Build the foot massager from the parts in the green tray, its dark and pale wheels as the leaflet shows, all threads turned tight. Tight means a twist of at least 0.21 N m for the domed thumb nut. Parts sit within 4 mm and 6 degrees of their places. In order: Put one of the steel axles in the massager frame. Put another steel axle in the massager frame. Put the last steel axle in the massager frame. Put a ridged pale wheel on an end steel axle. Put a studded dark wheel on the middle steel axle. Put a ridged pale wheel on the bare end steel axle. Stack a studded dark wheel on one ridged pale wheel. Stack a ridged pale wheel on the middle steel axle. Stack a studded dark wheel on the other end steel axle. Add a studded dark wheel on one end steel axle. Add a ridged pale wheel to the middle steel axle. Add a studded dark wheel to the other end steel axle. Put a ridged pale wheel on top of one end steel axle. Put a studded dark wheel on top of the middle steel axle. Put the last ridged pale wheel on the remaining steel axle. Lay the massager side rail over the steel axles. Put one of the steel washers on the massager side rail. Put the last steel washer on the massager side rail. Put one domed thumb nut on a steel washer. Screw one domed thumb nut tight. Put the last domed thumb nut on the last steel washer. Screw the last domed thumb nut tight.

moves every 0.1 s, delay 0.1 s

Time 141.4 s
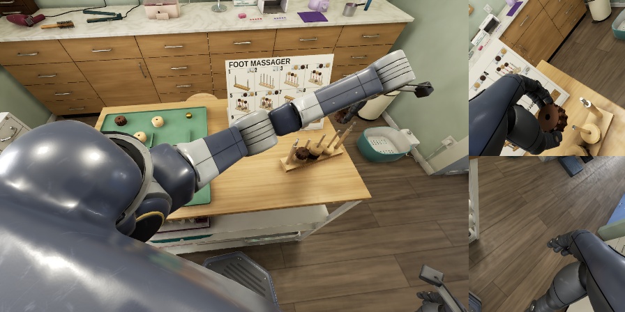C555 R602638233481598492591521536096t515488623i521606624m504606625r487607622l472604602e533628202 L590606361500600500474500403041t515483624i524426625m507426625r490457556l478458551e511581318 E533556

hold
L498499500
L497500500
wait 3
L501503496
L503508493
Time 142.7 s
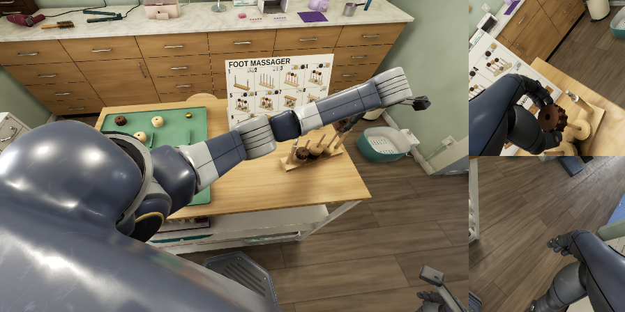C555 R602638233481598492591521536096t515488623i521606624m504606625r487607622l472604602e533628202 L592613358500600500474500403041t515483624i524426625m507426625r490457556l478458551e510584317 E533556

L498510500
L498515500
L499520500
L499525499
L499528499
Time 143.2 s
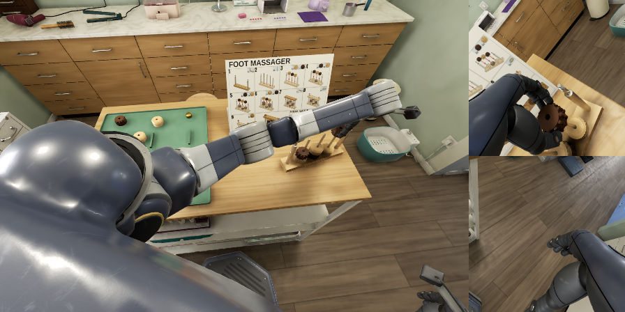C555 R602638233481598492591521536096t515488623i521606624m504606625r487607622l472604602e533628202 L592619358500600500474500403041t515483624i524426625m507426625r490457556l478458551e509587316 E533556

L498529499
L498527499
L499522499
L499515500
L499507499
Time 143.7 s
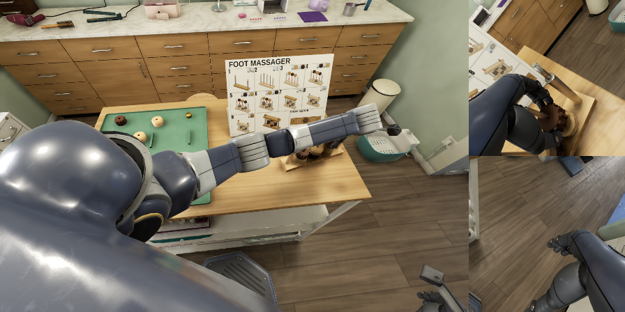C555 R602638233481598492591521536096t515488623i521606624m504606625r487607622l472604602e533628202 L592636358500600500474500403041t515483624i524426625m507426625r490457556l478458551e508593313 E533556

L499501499
hold
hold
Lt500494499i500503499m500503499
Lt501500500i500501500m500501500
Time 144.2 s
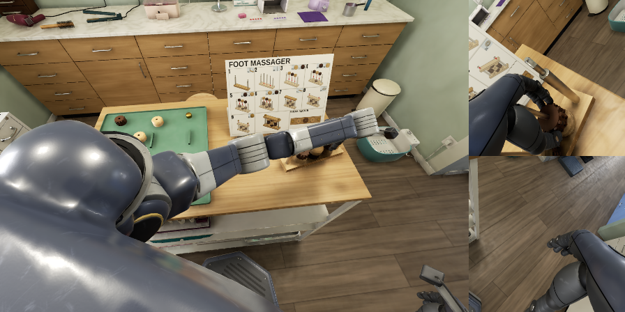C555 R602638233481598492591521536096t515488623i521606624m504606625r487607622l472604602e533628202 L592638358500600500474500403041t515483624i524426625m507426625r490457556l478458551e508594312 E533556

Lt500501500i500498500m500498500
Lt500502500i500497500m500497500
Lt500503500i500496500m500496500
Lt500507500i500493500m500492500r500501502l500501501
Lt500505500r500503503l501503503
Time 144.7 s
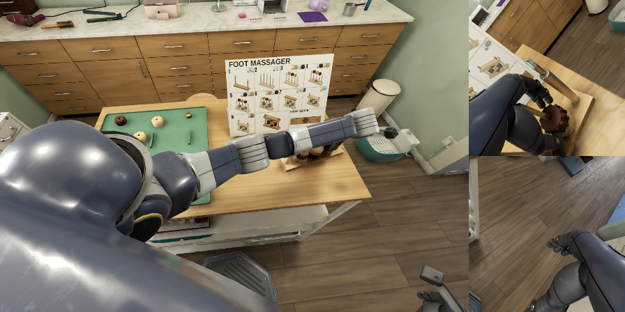C555 R602638233481598492591521536096t515488623i521606624m504606625r487607622l472604602e533628202 L592638358500600500474500403047t515485624i524423625m507423625r490457556l478458551e508594312 E533556

Lr500501505l500501504
Li500498500r500501503l500501503
Lr500500502l501501505
L498496500r500499504
L498489500t500499500r500500504l501500504
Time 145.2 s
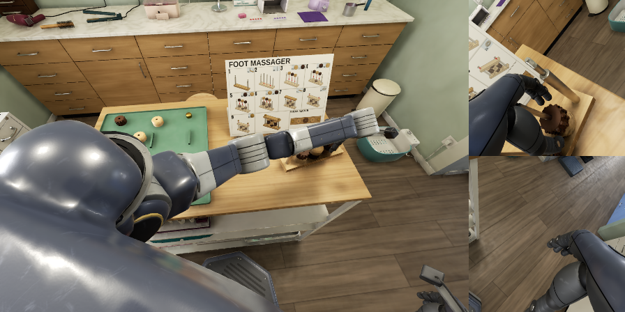C555 R602638233481598492591521536096t515488623i521606624m504606625r487607622l472604602e533628202 L592638358500600500474500403058t515490624i524417625m507417625r490459561l479461557e508593312 E533556

L499479499l500500502
L499469499
L496464500t500501500r500501501
L491462500500499500500t500501500e498489510
L478468502500496500500r500501501e489496513
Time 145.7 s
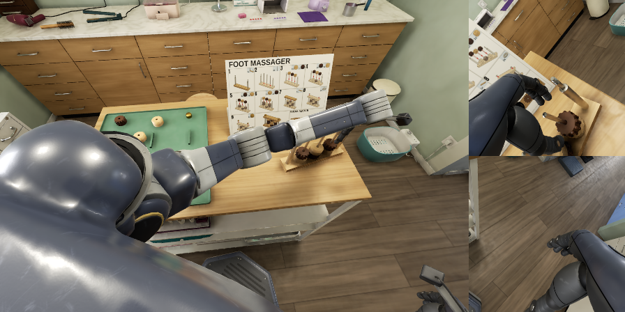C555 R602638233481598492591521536096t515488623i521606624m504606625r487607622l472604602e533628202 L591623358500600500475500403058t515490624i524417625m507417625r490460565l479461559e508590315 E533556

L462476506500493500500r500500501
L451487508500491500500i500499500m500499500
L447496509500491500500
L446502509500490501500
L446505508499490501500
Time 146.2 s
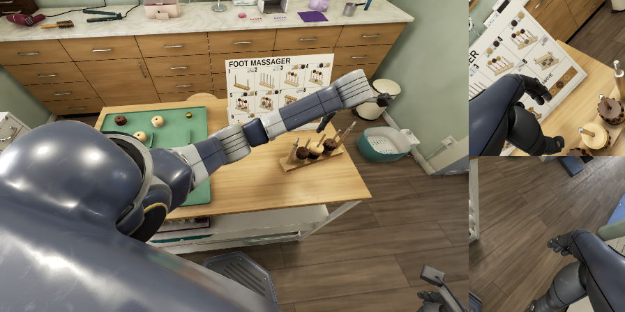C555 R602637233481598492591521536096t515488623i521606624m504606625r487607622l472604602e533628202 L568614362501600501489501401059t515490624i524416625m507416625r490460566l479461559e496595321 E533556

L446507507499491500500
L446508506500491500500e466518498
L447509506500490501500
L447509505500490501500
L447509504500490501500t500501500i500499500m500499500
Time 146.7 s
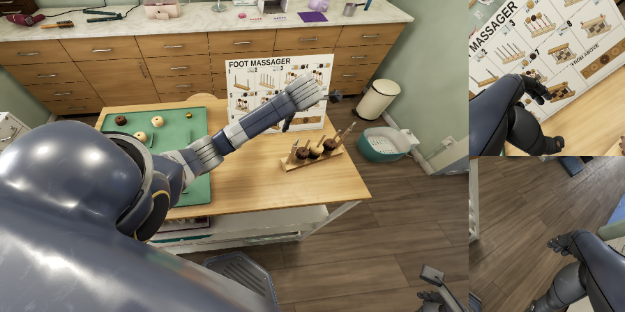C555 R602638233481598493591521536096t515488623i521606624m504606625r487607622l472604602e533628202 L542618365501600501505501400059t515491624i524416625m507416625r490460566l479461559e478607319 E533556

L447509503499490501500
L448508502499491500500
L447507501500491500500e472514483
L447507500500491501500e473513482
L447506499500491501500e477513479
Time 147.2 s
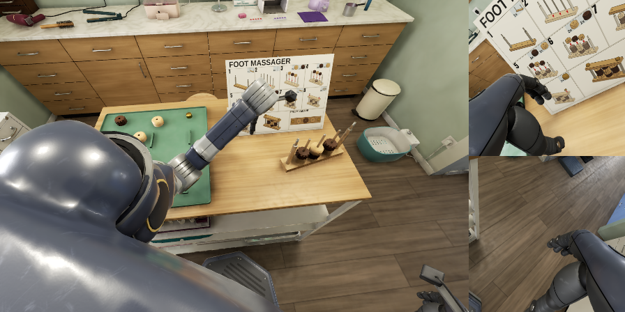C555 R602638233481598492591521536096t515488623i521606624m504606625r487607622l472604602e533628202 L509623367501600500525500403061t515491624i524415625m507415625r490460566l479461559e462616311 E533556

L447505498500490501500t500501500i500499500m500499500e481512477
L448504497500490500500e483511476
L448504495500491500500
L448504494500491501500
L447503493500490501500t500501500
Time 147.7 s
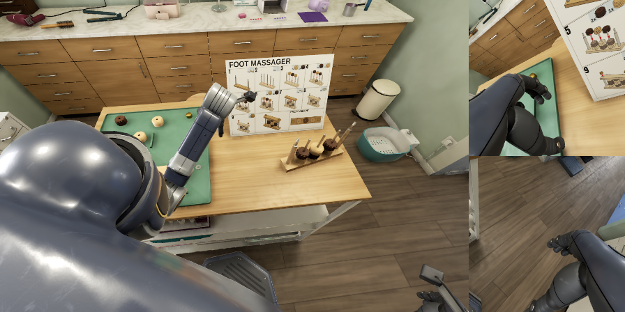C555 R603638233481598492591521536096t515488623i521606624m504606625r487607622l472604602e533628202 L480626365501600500542500409062t515492624i524414625m507414625r490460566l479461559e451623297 E533556

L448502492500491500500
L448502491500491500500
L448503491500490501500
L448503490500490501500i500499500m500499500
L448504489500491500500e497503484
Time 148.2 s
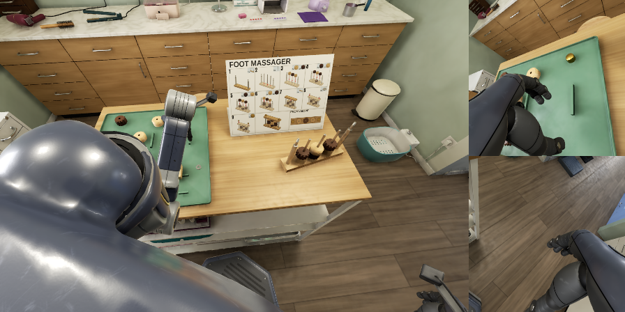C555 R603638233481598492591521536096t515488623i521606624m504606625r487607622l472604602e533628202 L451628361500600500558500419063t515492624i524414625m507414625r490460566l479461559e449627284 E533556

L449505487500491500500
L450507486500491501500
L451509485500491501500t500501500
L451512484500490500500
L454515484500490500500
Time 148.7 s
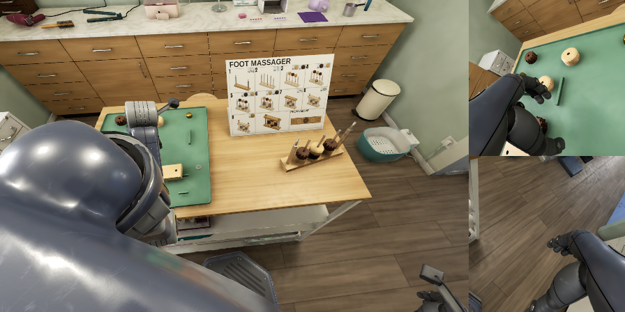C555 R603638234481598492591521536096t515488623i521606624m504606625r487607622l472604602e534629202 L423632354501600500571500430064t515493624i524414625m507413625r490460566l479461559e450629276 E533556

L459518484500491501500
L468517487500493501500i500499500
L480512491500496501500
L490506494500498501500
L496502497
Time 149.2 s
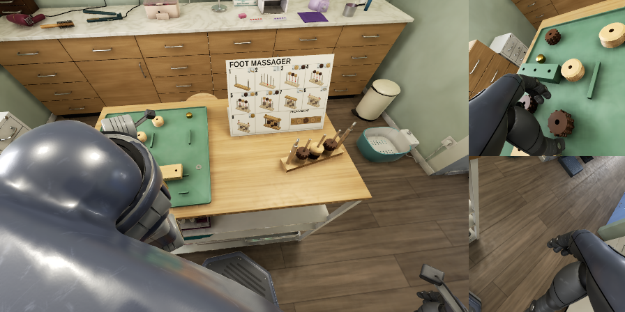C555 R603638234481598492591521536096t515488623i521606624m504606625r487607622l472604602e534629202 L406640348500600500580500439065t515493624i524413625m507413625r490460566l479461559e453630271 E533556

L499500499
hold
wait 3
L502499499
hold
hold
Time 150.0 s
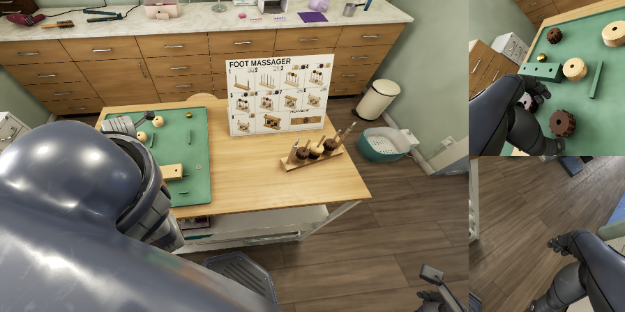C555 R603638234481598492591521536096t515488623i521606624m504606625r487607622l472604602e534629202 L405641348500600500580500440065t515493624i524413625m507413625r490460566l479461559e453630271 E533556

hold
L500503498i500501500
L500508498
L500515498t500495500i499503500m500502500r500500499
L500518498t500498500i500502500r499500500
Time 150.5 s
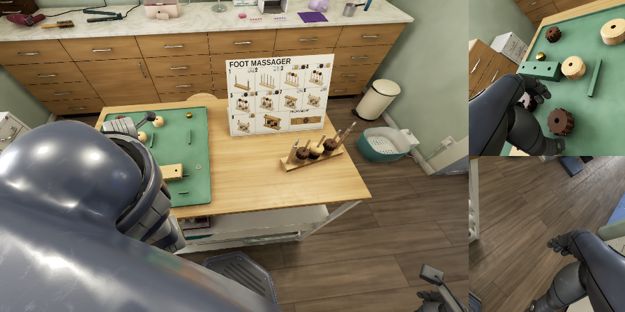C555 R603638234481598492591521536096t515488623i521606624m504606625r487607622l472604602e534629202 L405643347500600500580500440065t515493624i524413625m507413625r490460566l479461559e455630270 E533556

L499515498t500496500i500503500m500502500r500500499
L499510499t499500500i500501500r500500501
L500505499t500501500
Lt500501500
hold
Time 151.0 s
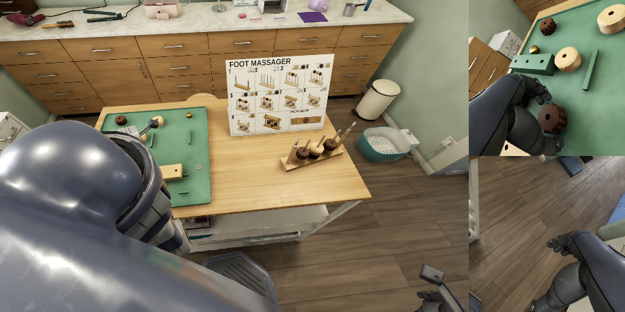C555 R603638234481598492591521536096t515488623i521606624m504606625r487607622l472604602e534629202 L405650347500600500580500440059t515490624i524416625m507415625r490460566l479461559e458631267 E533556

Lt500496500i500505500m500504500
Lt500488500i500512500m500512500
Li500512500m500512500
Lt500490500i500505500m500507500
Lt500501500i499500500m499500500
